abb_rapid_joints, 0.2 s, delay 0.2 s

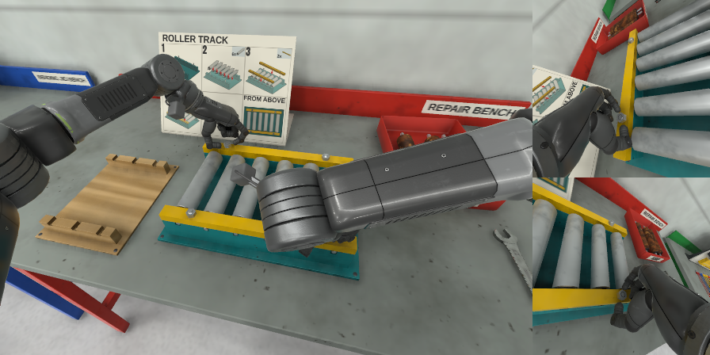R joints 116 10 -102 118 76 -103 137, 410 -14 68, 0 0 -100, 85 -53 0, 16, tips 17 25 106, 17 69 108, 7 44 66, -10 41 58, -22 40 52. L joints 101 41 -91 63 117 -63 -46, 642 233 69, 1 0 -100, -47 88 0, 16, tips 17 -25 107, 17 -69 108, 7 -43 66, -10 -41 57, -22 -41 52. Torso joints 187. Base. Camera 159 19 464, 69 16 -70, 20 -98 -3
T_ROB_R: MoveAbsJ [115.5,10.1,-101.6,118.3,75.6,-102.6,137.4], vmax, fine, tool0;
T_ROB_R: g_MoveTo 16.1;
T_ROB_R: Set_thumb [17.0,25.3,106.1];
T_ROB_R: Set_index [17.0,68.8,107.6];
T_ROB_R: Set_middle [6.6,43.9,65.9];
T_ROB_R: Set_ring [-9.6,40.7,58.0];
T_ROB_R: Set_little [-21.6,40.5,52.1];
T_ROB_L: MoveAbsJ [101.0,41.3,-90.8,63.0,116.7,-63.3,-46.5], vmax, fine, tool0;
T_ROB_L: g_MoveTo 15.9;
T_ROB_L: Set_thumb [17.1,-25.2,106.7];
T_ROB_L: Set_index [17.2,-68.8,108.2];
T_ROB_L: Set_middle [6.6,-43.4,65.7];
T_ROB_L: Set_ring [-9.9,-41.3,57.3];
T_ROB_L: Set_little [-21.9,-40.6,51.9];
Set_torso [186.9];
Set_base [0.0,0.0,0.0];

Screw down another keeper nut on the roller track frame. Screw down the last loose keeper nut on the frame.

T_ROB_R: MoveAbsJ [115.9,13.1,-101.9,121.7,71.2,-98.2,129.1], vmax, fine, tool0;
T_ROB_R: g_MoveTo 17.5;
T_ROB_R: Set_thumb [16.8,24.1,106.2];
T_ROB_R: Set_index [16.5,70.4,107.4];
T_ROB_R: Set_middle [6.6,43.4,73.8];
T_ROB_R: Set_ring [-9.6,40.2,63.6];
T_ROB_R: Set_little [-21.5,38.8,58.6];
T_ROB_L: MoveAbsJ [102.5,43.9,-93.5,69.3,111.5,-57.3,-32.2], vmax, fine, tool0;
T_ROB_L: g_MoveTo 18.1;
T_ROB_L: Set_thumb [16.8,-24.5,106.5];
T_ROB_L: Set_index [16.9,-69.9,107.8];
T_ROB_L: Set_middle [6.6,-43.7,73.5];
T_ROB_L: Set_ring [-9.9,-39.9,65.4];
T_ROB_L: Set_little [-20.8,-38.9,58.4];
Set_base [0.0,-0.1,0.0];
